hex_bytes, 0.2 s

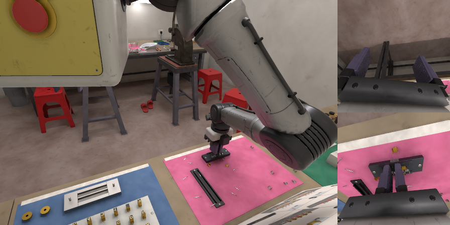R 210 517 595, 0 100 0, 91 0 42, 10. L -465 372 832, 0 100 0, 99 0 10, 94. Base. Camera 554, 2 51 86, 100 -3 0

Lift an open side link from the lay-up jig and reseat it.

80080080D800800800E54800800800800800800000800800800
